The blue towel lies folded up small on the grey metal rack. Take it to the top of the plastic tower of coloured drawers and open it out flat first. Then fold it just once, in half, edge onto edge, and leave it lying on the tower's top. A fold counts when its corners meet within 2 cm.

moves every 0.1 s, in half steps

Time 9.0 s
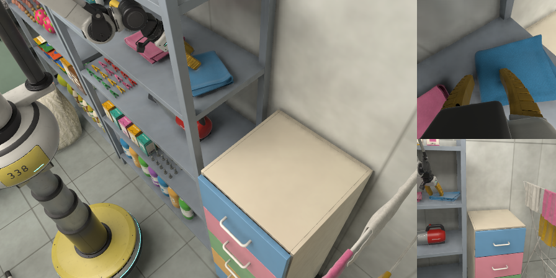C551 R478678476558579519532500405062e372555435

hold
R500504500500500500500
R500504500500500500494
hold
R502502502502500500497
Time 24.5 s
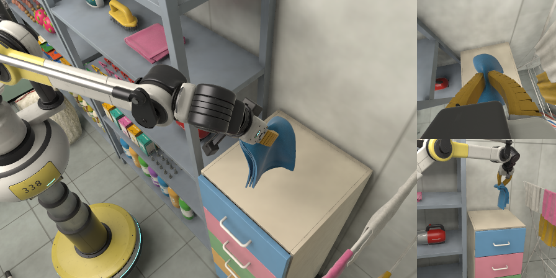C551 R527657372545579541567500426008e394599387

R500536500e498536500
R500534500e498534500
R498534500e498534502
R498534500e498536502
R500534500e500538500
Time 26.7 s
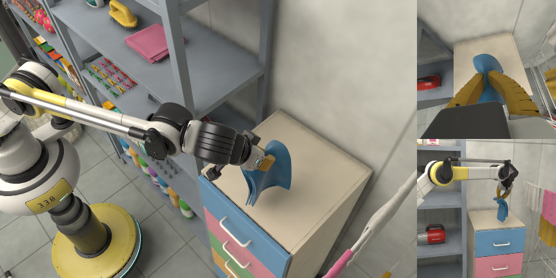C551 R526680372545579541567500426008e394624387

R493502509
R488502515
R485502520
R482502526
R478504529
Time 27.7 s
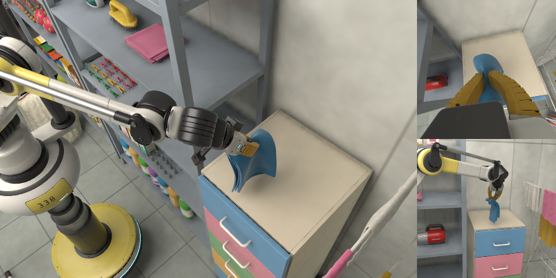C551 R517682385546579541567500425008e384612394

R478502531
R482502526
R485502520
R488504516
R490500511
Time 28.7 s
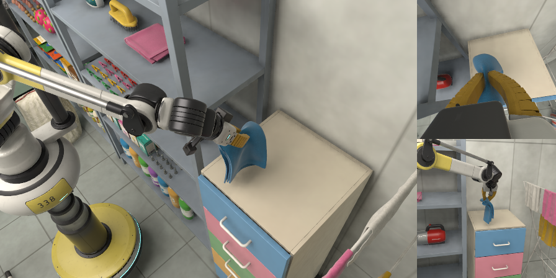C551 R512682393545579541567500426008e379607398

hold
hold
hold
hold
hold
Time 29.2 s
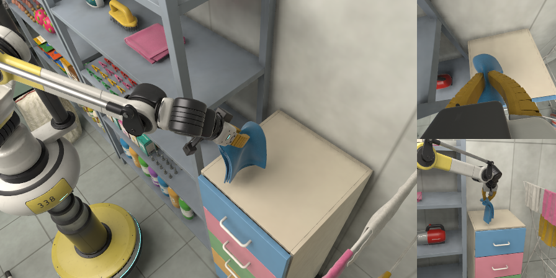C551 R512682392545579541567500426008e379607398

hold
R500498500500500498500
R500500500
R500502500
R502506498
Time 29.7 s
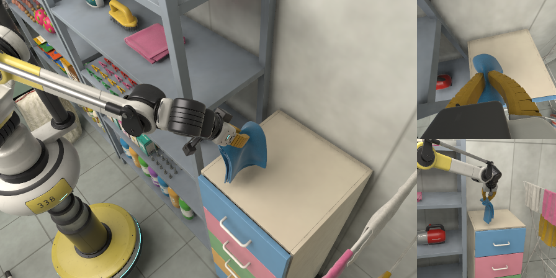C551 R512682392546579541567500425008e379607398

R503510496
R503514496
R505516497
R506516497
R509516495
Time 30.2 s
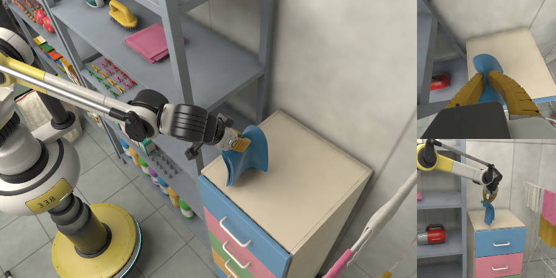C551 R513686391546579541567500425008e381608397

R509516493
R512514489
R512512487
R514510488
R518510486
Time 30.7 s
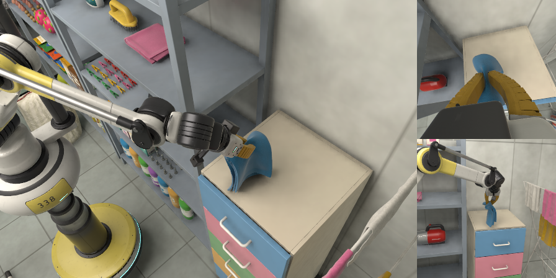C551 R516690389546579541567500425008e385612395

R518506486
R516504488
R509502491
R507502493
hold
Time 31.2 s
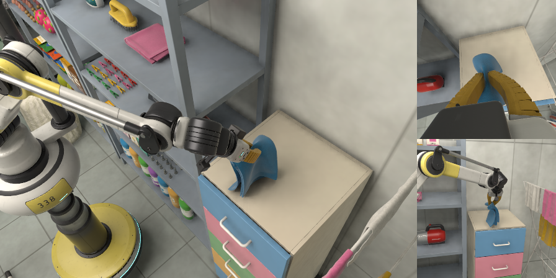C551 R520691386546579541567500425008e388615393

R502500498
hold
hold
hold
hold
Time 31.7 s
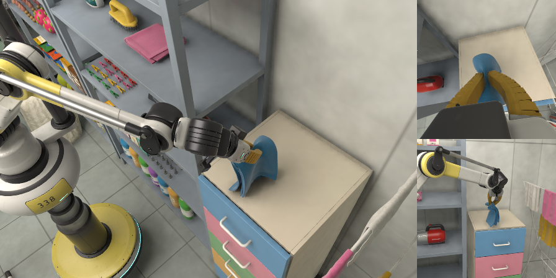C551 R520691386546579541567500425008e388615393

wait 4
R502500498
R505500495
R507502491
R510502489
R512504489
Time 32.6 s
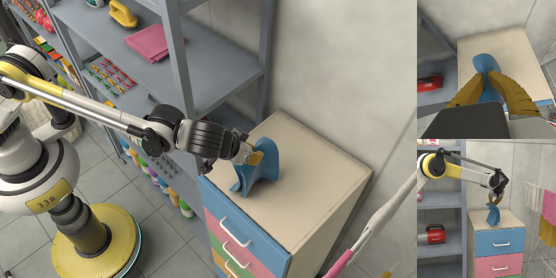C551 R522691384546579541567500425008e389617392

R511504491
R509502493
R505502493
hold
hold
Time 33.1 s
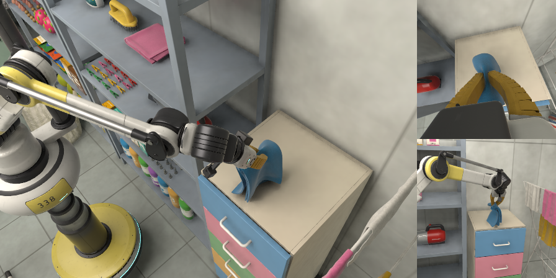C551 R524692382546579541567500425008e391619391

hold
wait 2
R502502498
R504506499
R506508497
R507510495
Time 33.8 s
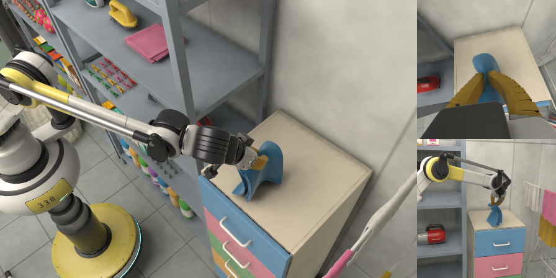C551 R524693382546579541567500425008e392621391

R507512493
R507512491
R507510493
R505506497
hold
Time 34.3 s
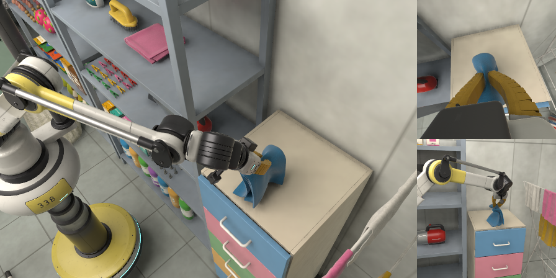C551 R526696380546579541567500425008e394623390

hold
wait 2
R497500504
R495500507498498502500
R490500511
R488498513
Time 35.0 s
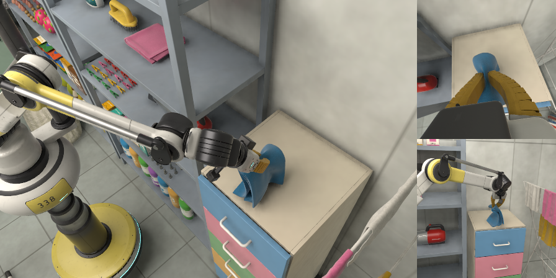C551 R525696382546579540567500426008e393622391

R488500513
R488500515
R488502513
R488504513
R488506511
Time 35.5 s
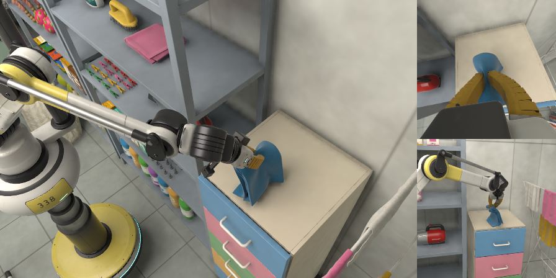C551 R522697385546579540567500426008e391619392

R488510513
R488512513
R488512513
R491512509
R495510505
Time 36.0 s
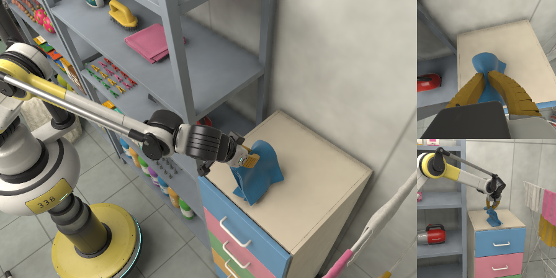C551 R519700388546579540567500426008e389616394

hold
R498502502
hold
hold
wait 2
R500502502
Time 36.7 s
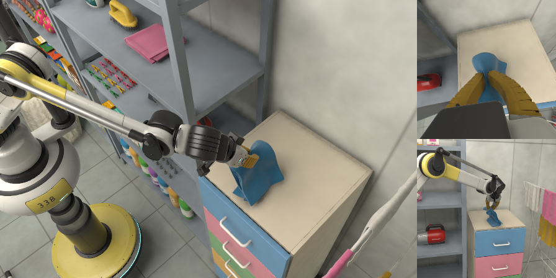C551 R519700388545579541567500426008e389616394

R497504504
R495508507
R493512509
R490516511
R488518513502498500500
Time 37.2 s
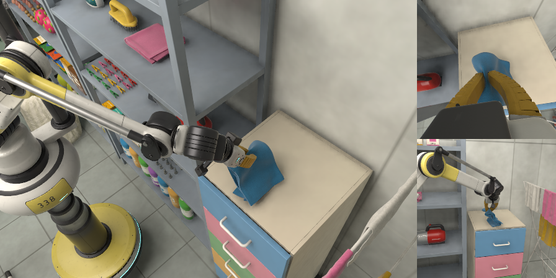C551 R517703391546579541567500426008e389616395

R488518513
R490520513
R492520511
R493520509
R493520509
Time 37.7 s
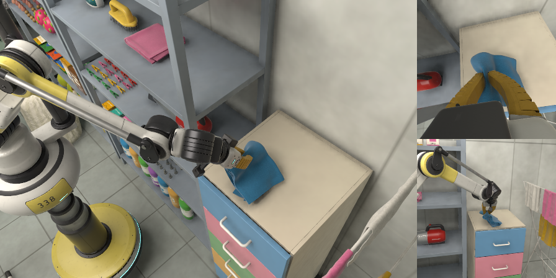C551 R515709394546579541567500426008e389615395

R493522509
R493522507
R493522507
R493524507
R495524505
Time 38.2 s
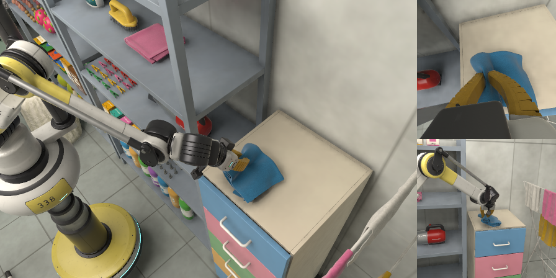C551 R513715396546579541567500426008e389616396

R497526504
R497524504
R497522504500500500500
R497518504
R498512502
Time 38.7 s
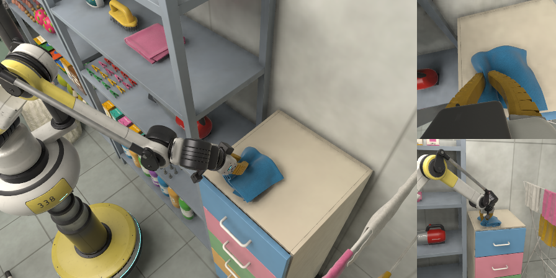C551 R512721397546579541567500426008e391618396

R500508502
R500504500
R500502500
hold
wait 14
R495502505
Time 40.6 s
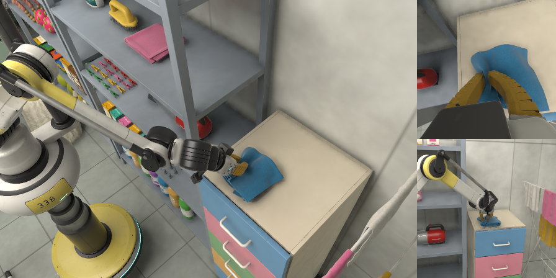C551 R512721397546579541567500426008e392619396

R492504511
R488504515
R488502513
R488504513
R488506511
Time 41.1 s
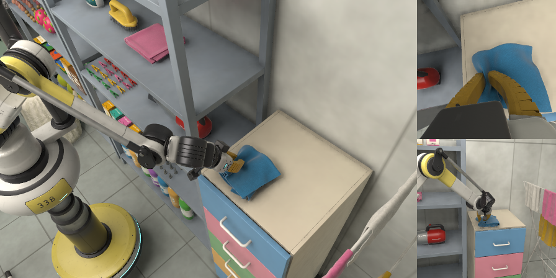C551 R509722400546579541567500426008e390617397

R493504507
hold
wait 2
R500502500500500500515
R500502500500500500513
hold
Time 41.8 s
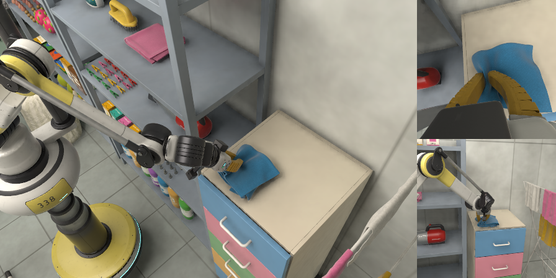C551 R508723401546579541567500425008e390616397

hold
hold
hold
hold
hold
R502500500500500500515
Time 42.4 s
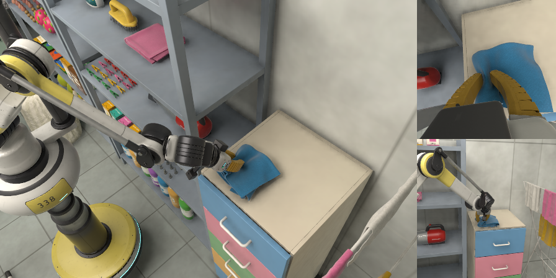C551 R508723401546579541567500426018e390616397

R502498500
R500494500500500500529
R500492500
R500488500500500500518
R502484500
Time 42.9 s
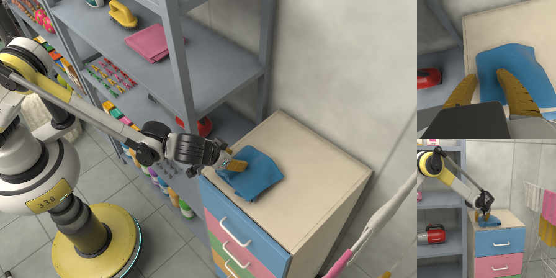C551 R508720401546579541567500426050e389615398

R502486500
R500494500
hold
hold
R500488498497500504503
R499476494493500507510
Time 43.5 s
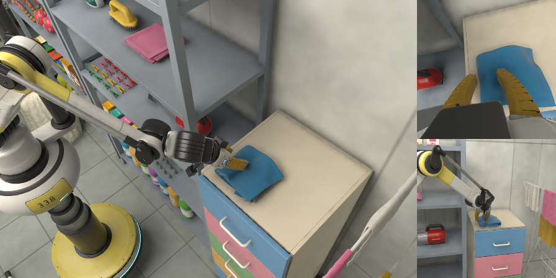C551 R508719401546579541567500426050e388614398

R497466492490500511500
R498460488488500515512
R502462486486500516500
R506466483486500514500
R513468478486500514500
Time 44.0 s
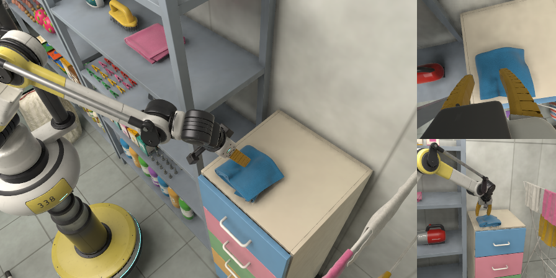C551 R509708397534589531567500426063e387612400

R518466472486500514500
R520468468486500514500
R523472465486500514503
R530476460486502512500
R534482458488502513500
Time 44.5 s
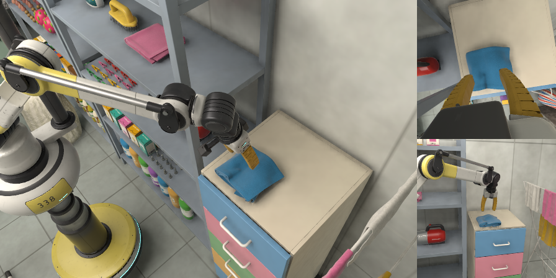C551 R514700388522596520567500426063e394620399

R529488464490500511500
R520492472491500507500
R510496483
R505498495498500500500
hold
